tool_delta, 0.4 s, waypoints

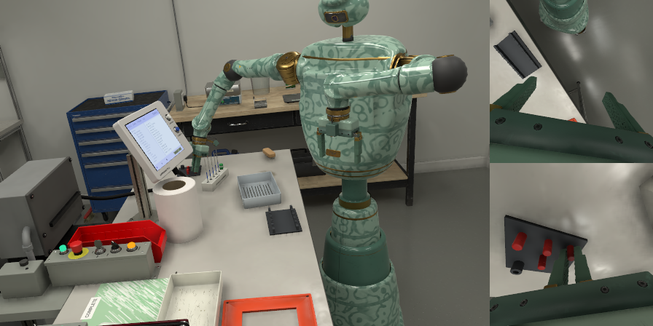R -314 745 1857, -26 94 -23, 62 -1 -78, 11. L 234 497 1229, 0 100 0, 74 0 -67, 110. Base. Camera 769, -4 37 93, 99 11 0

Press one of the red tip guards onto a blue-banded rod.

R491503475500500500489 L500500500 B500500500
